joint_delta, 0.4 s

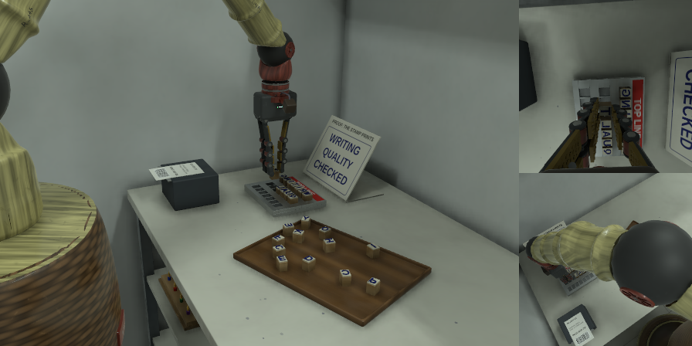R joints -46 40 27 66 0 47 -61, 514 504 75, -1 -1 -100, 96 29 -1, 19. Torso joints 259. Base. Camera 330 -682 531, 11 92 -37, 99 -13 0

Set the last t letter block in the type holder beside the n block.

R500504502499501493501490 B500500500
